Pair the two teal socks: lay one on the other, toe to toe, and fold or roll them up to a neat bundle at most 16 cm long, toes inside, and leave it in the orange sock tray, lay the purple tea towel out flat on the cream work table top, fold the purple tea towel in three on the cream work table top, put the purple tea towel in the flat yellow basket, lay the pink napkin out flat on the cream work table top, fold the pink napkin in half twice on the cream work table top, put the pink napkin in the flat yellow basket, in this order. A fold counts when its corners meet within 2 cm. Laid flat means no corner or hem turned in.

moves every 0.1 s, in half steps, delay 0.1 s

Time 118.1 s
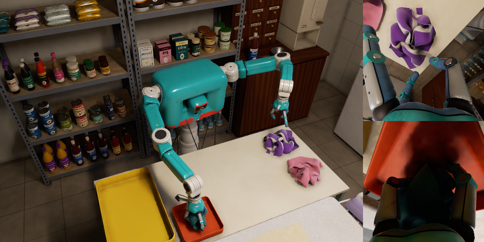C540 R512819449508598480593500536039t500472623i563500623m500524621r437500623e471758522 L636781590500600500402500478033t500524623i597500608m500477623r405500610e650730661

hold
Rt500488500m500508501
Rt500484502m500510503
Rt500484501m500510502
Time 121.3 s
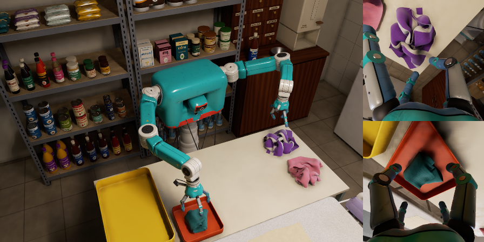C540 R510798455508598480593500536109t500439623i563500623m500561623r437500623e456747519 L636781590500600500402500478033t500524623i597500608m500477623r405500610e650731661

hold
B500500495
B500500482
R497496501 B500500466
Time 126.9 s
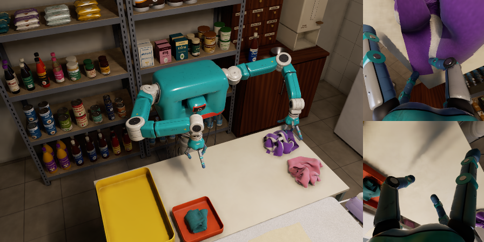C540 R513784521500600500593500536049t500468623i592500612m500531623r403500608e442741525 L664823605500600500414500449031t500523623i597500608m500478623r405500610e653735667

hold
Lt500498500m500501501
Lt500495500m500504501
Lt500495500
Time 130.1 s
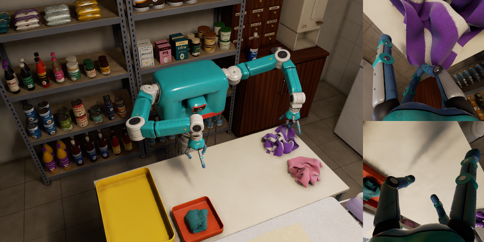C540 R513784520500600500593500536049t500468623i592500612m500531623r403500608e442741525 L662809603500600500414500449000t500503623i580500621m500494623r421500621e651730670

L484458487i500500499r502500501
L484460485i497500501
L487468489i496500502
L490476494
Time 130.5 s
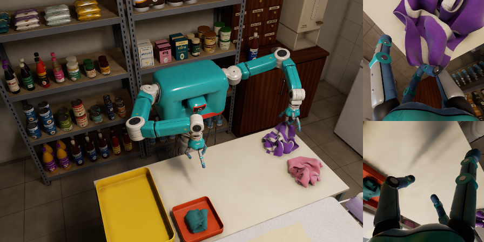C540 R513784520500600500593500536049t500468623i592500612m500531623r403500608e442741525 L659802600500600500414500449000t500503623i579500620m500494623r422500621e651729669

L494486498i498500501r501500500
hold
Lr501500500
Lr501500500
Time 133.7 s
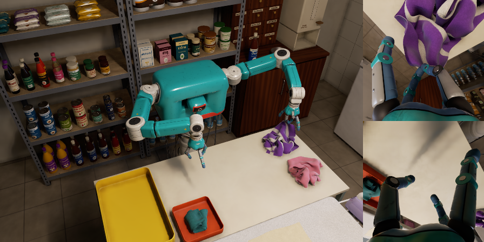C540 R514784520500600500593500536049t500468623i592500612m500531623r403500608e442741525 L658799599500600500414500449000t500503623i575500622m500494623r425500622e651729669

hold
hold
hold
hold
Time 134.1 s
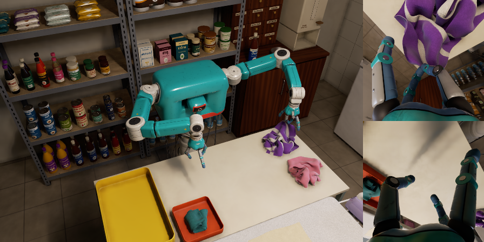C540 R514784520500600500593500536049t500468623i592500612m500531623r403500608e442741525 L658799599500600500414500449000t500503623i575500622m500494623r425500622e651729669

hold
hold
hold
hold
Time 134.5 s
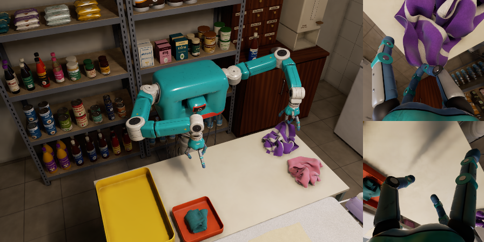C540 R514784520500600500593500536049t500468623i592500612m500531623r403500608e442741525 L658799599500600500414500449000t500503623i575500622m500494623r425500622e651729669

hold
hold
hold
hold
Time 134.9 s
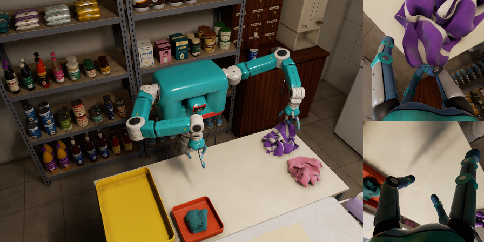C540 R514784520500600500593500536049t500468623i592500612m500531623r403500608e442741525 L658799599500600500414500449000t500503623i575500622m500494623r425500622e651729669

hold
hold
hold
hold
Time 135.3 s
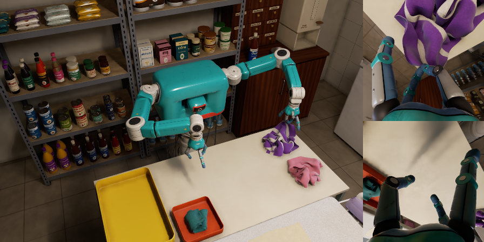C540 R514784520500600500593500536049t500468623i592500612m500531623r403500608e442741525 L658799599500600500414500449000t500503623i575500622m500494623r425500622e651729669

hold
L496484499498500499500
L493470495496500499500
L491456490496500499500
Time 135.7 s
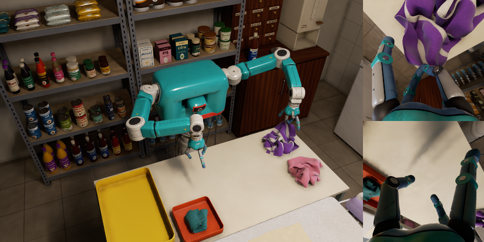C540 R514784520500600500593500536049t500468623i592500612m500531623r403500608e442741525 L657797598500600500414500449000t500503623i575500622m500494623r425500622e651728669

L488448487494500498500
L486444486494500498500
L484442487494500498500t500478484
L481442484493500497500
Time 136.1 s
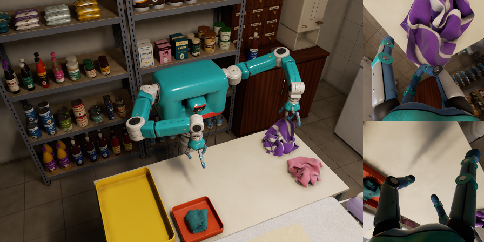C540 R514784520500600500593500536049t500468623i592500612m500531623r403500608e442741525 L655787595502600496414499449000t500502623i575500622m500494623r425500622e650727670

L479440481493500497500
L479440481494500498500
L479442481494500498500
L477444482494500498500
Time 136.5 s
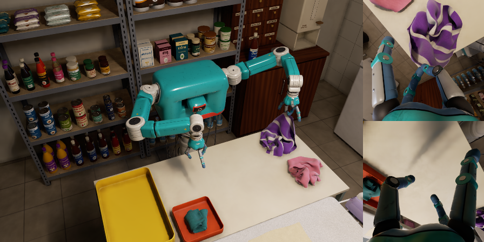C540 R514784520500600500593500536049t500468623i592500612m500531623r403500608e442741525 L651776592504600491414499449000t500502623i575500622m500494623r425500622e650726669

L477444482493500497500
L475446482491502496500
L474448479489504496500m500531474
L473450476487504495500
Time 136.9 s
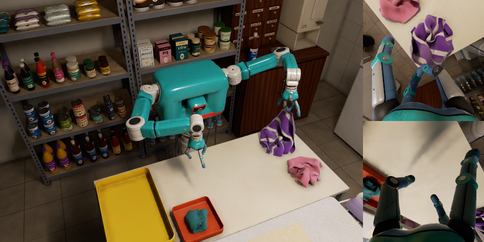C540 R514784520500600500593500536049t500468623i592500612m500531623r403500608e442741525 L645763587506599485414498450000t500502623i575500622m500494623r425500622e651724665

L469450475487502495500
L466450476488502493500
L465452475488504493500
L463452475487504495500
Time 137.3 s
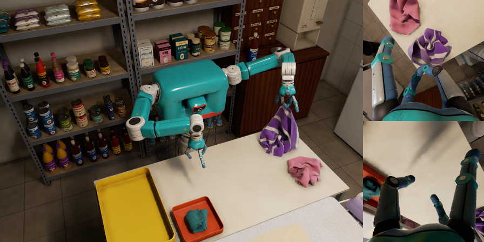C540 R514784520500600500593500536049t500468623i592500612m500531623r403500608e442741525 L640755581510597476413497451000t500502623i575500622m500493623r425500622e651723661

L460450476487504495500e498486473
L458450475488504493500
L456454474488502493500
L458456475487502495500
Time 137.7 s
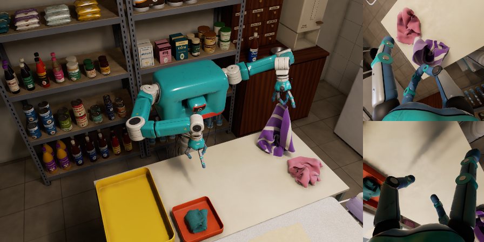C540 R514784520500600500593500536049t500468623i592500612m500531623r403500608e442741525 L631744575513594467411497454000t500502623i575500622m500493623r425500622e650721655

L462458476487504495500
L460458476487504495500
L458460475488504493500
L458462477490504494500
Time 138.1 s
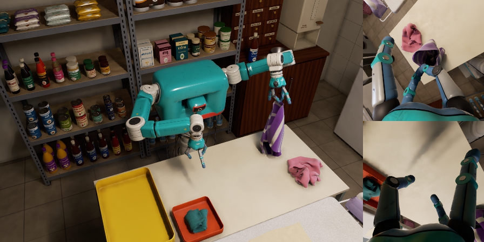C540 R514784521500600500593500536049t500468623i592500612m500531623r403500608e442741525 L623736569516589458410496457000t500502623i575500622m500493623r425500622e649719647

L455462478490502494500
L454464475490502494500
L453466473490504494500
L452468475490504494500e479478461
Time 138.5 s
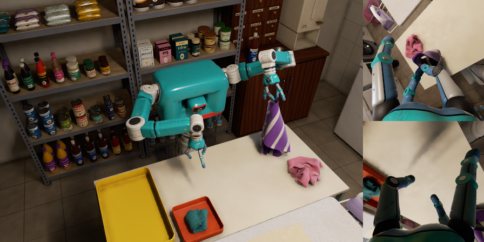C540 R514784520500600500593500536049t500468623i592500612m500531623r403500608e442741525 L613728564520585451409497459000t500502623i575500622m500493623r425500622e647715637

L452470475488502493500
L449470476488502493500
L448470475490504494500
L448472473490504494500
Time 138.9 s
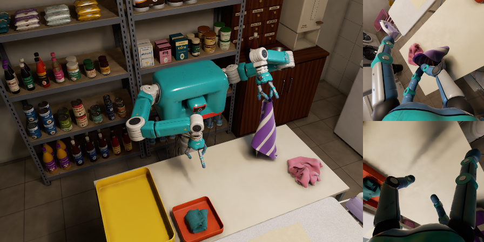C540 R514784520500600500593500536049t500468623i592500612m500531623r403500608e442741525 L601722557523579443408498461000t500502623i575500622m500493623r425500622e640710626

R499498502 L448474473490502494500
L451474476490502494500
L452476479490502494500
L464482483493502497500
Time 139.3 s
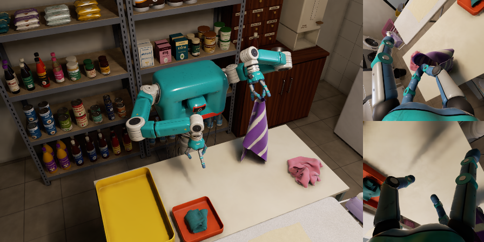C540 R514784520500600500593500536049t500468623i592500612m500531623r403500608e442741525 L591717551525573437407500463000t500502623i575500622m500493623r425500622e633706618

L474486490494502498500
L487492495
hold
hold
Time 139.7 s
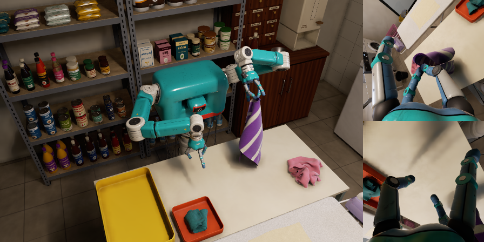C540 R514785520500600500593500536049t500468623i592500612m500531623r403500608e442741525 L586715548526571434407500464000t500502623i575500622m500493623r425500622e631705615

hold
hold
hold
hold
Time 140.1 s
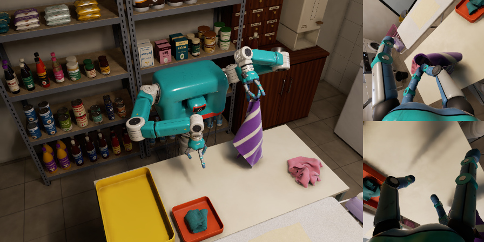C540 R514785520500600500593500536049t500468623i592500612m500531623r403500608e442741525 L586715548526571434407500464000t500502623i575500622m500493623r425500622e631705615

hold
hold
hold
hold
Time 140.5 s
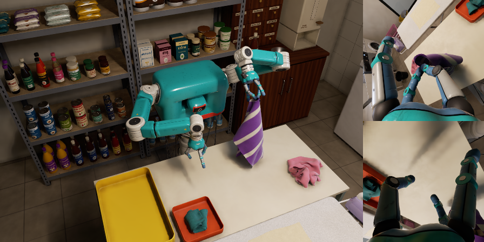C540 R514785520500600500593500536049t500468623i592500612m500531623r403500608e442741525 L586715548526571434407500464000t500502623i575500622m500493623r425500622e631705615

hold
hold
hold
hold
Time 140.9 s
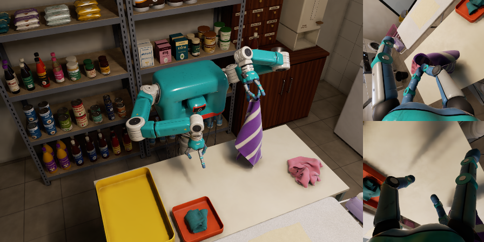C540 R514784520500600500593500536049t500468623i592500612m500531623r403500608e442741525 L586715548526571434407500464000t500502623i575500622m500493623r425500622e631705615

hold
hold
hold
hold
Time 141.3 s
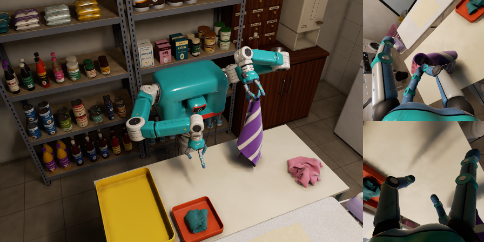C540 R514784520500600500593500536049t500468623i592500612m500531623r403500608e442741525 L586715548526571434407500464000t500502623i575500622m500493623r425500622e631705615

hold
hold
hold
hold
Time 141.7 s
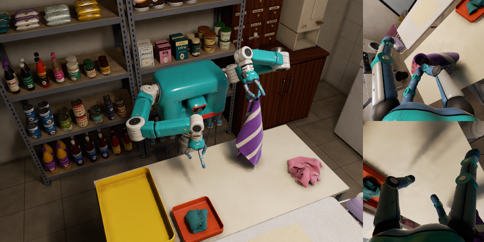C540 R514784520500600500593500536049t500468623i592500612m500531623r403500608e442741525 L586715548526571434407500464000t500502623i575500622m500493623r425500622e631705615

hold
hold
hold
hold
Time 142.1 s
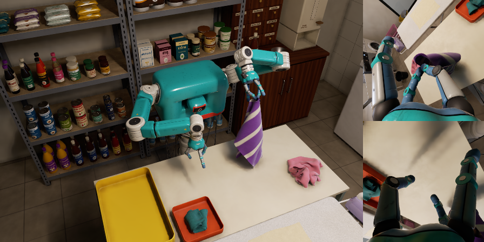C540 R514785520500600500593500536049t500468623i592500612m500531623r403500608e442741525 L586715548526571434407500464000t500502623i575500622m500493623r425500622e631705615

hold
hold
hold
hold
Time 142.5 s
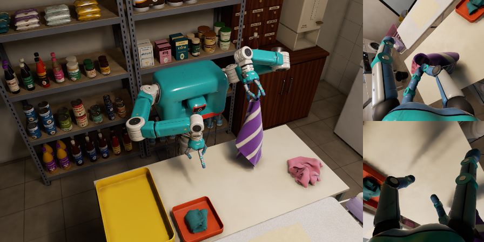C540 R514785520500600500593500536049t500468623i592500612m500531623r403500608e442741525 L586715548526571434407500464000t500502623i575500622m500493623r425500622e631705615

hold
hold
hold
hold
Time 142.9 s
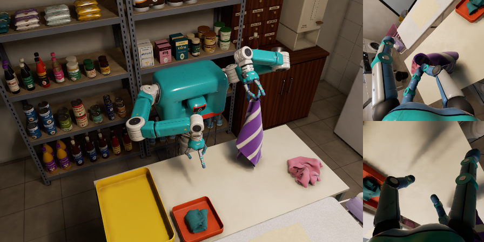C540 R514785520500600500593500536049t500468623i592500612m500531623r403500608e442741525 L586715548526571434407500464000t500502623i575500622m500493623r425500622e631705615

hold
R500494504506504496500 L499494502
R502490505512510492500 L499490502
R504488506519514490500 L497488503498500499500
R506486507524518488500 L497488503496500499500
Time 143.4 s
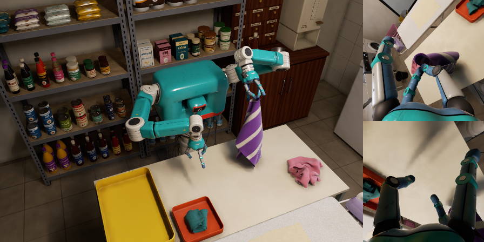C540 R514784521503600505594496532049t500468623i592500612m500531623r403500608e441742525 L586714548526571434407500464000t500502623i575500622m500493623r425500622e631704615

R507488509526520484500 L499488502
R507488509526520484500 L499486502498500499500
R505486509527520485500 L499486502496500499500
R507484509528520483500 L499486502
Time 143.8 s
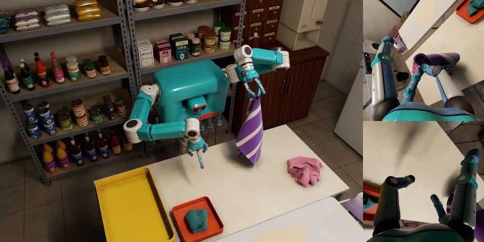C540 R516782523517596524597479514049t500468623i592500612m500532623r403500608e437746526 L586712548526569433407500464000t500502623i575500622m500493623r425500622e630704616

R507486509528520483500 L499486502498500499500
R507488509527520485500 L497486503496500499500
R507488509527522485500 L499486504
R507486509527522485500 L499486504496500499500
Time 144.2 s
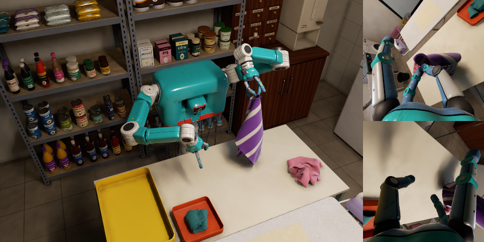C540 R518779525533586539594467494049t500468623i592500612m500532623r403500608e433751526 L586710548527567431407500464000t500502623i575500622m500493623r425500622e630703616

R506486511527520485500 L499486502
R506488511526520482500 L499488502498500499500
R506488511526520482500 L501488503498500499500
R508488512527520485500e475522509 L500488504496500499500
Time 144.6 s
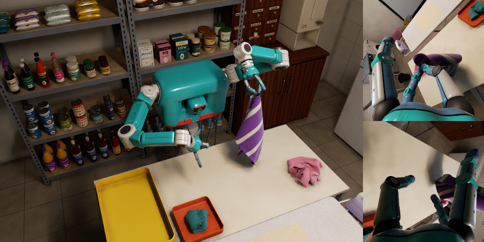C540 R520777527547574548588460474049t500468623i592500612m500532623r403500608e430756527 L586708548527566430407500464000t500502623i575500622m500493624r425500622e630702616

R508486512527520485500 L500486504496500499500
R508488512527522485500 L499486504
R506488511528522483500 L499486502498500499500
R506488511528520483500 L499486502496500499500
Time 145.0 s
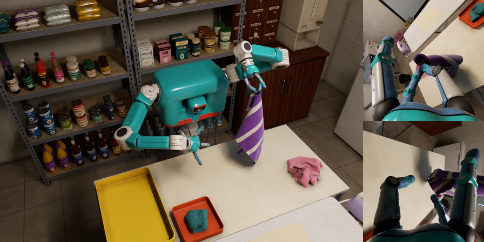C540 R522774529563557553578458453049t500468623i592500612m500532623r403500608e424761530 L586706548527565429407500464000t500502623i575500622m500493624r425500622e630701617

R508486512527520485500 L499486504496500499500
R508486512527520485500 L499486504496500499500
R506488511526520482500 L499486502
R506490511526520482500 L499486502498500499500
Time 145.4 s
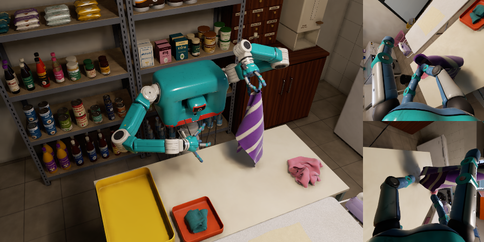C540 R525772531577538552564462433049t500468623i592500612m500532623r403500608e419768533 L586704548528563427407500464000t500502623i575500622m500493624r425500622e629701617

R508488512527520485500 L499486502496500499500
R507488514527522485500 L499486504
R507488514527522485500 L499488504498500499500
R507488514528520483500 L499486502498500499500
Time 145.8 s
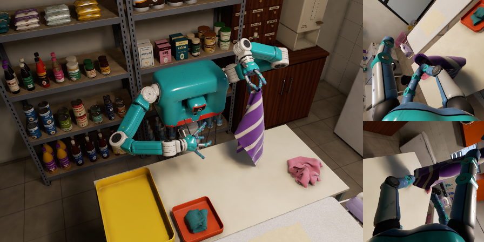C540 R527769533589515543546472416049t500468623i592500612m500532623r403500608e414777539 L586701548528561426407500464000t500502623i575500622m500493624r425500622e629700617

R507488514526520482500e485530522 L500486500496500499500
R507488514526520484500 L499486502496500499500
R508486512527520485500 L499486502
R508486512528520483500 L499486502496500499500
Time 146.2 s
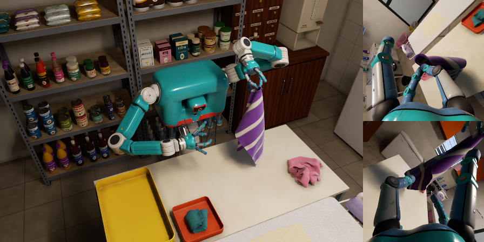C540 R529767535595499532531483406049t500468623i592500612m500532623r403500608e411782542 L586699548529560425407500464000t500502623i575500622m500493624r425500622e629699617

R508488512526520484500 L499488502
R506488511523518485500 L499488502
R505490510519514490500 L499490502498500499500
R503492508514510493500 L499492502
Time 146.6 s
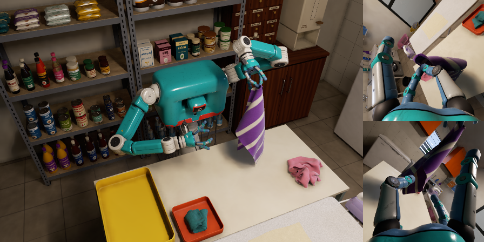C540 R531764537597482514515502401049t500468623i592500612m500532623r403500608e410790547 L586697548529558424407500464000t500502623i575500622m500493624r425500622e628699618

hold
hold
hold
hold
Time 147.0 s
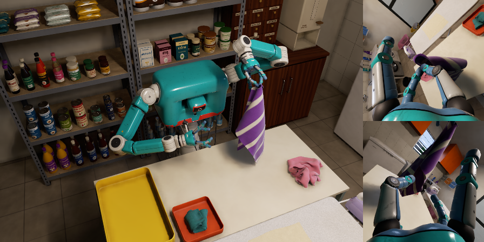C540 R531764538597479510512506401049t500468623i592500612m500532623r403500608e410791548 L586697548529558424407500464000t500502623i575500622m500493624r425500622e628699618

hold
hold
hold
hold
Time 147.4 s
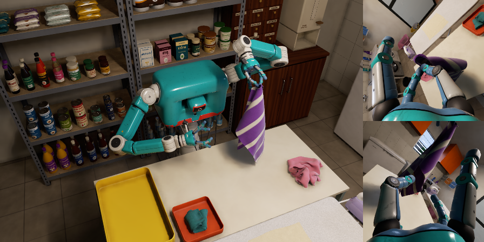C540 R531764537597479510512505401049t500468623i592500612m500532623r403500608e410791548 L586697548529558424407500464000t500502623i575500622m500493623r425500622e628699618

hold
hold
hold
hold
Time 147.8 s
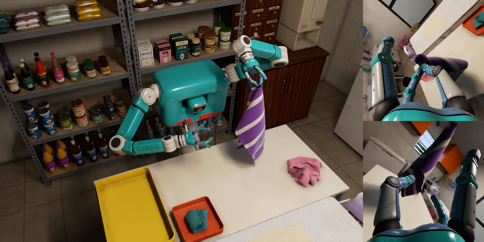C540 R531764538597479511512505401049t500468623i592500612m500532623r403500608e410791548 L586697548529558424407500464000t500502623i575500622m500493623r425500622e628699618

hold
hold
hold
hold
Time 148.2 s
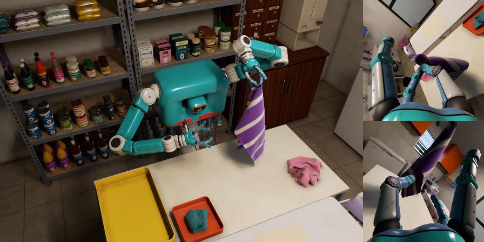C540 R531764538597479511512505401049t500468623i592500612m500532623r403500608e410791548 L586697548529558424407500464000t500502623i575500622m500493624r425500622e628699618

hold
hold
hold
hold
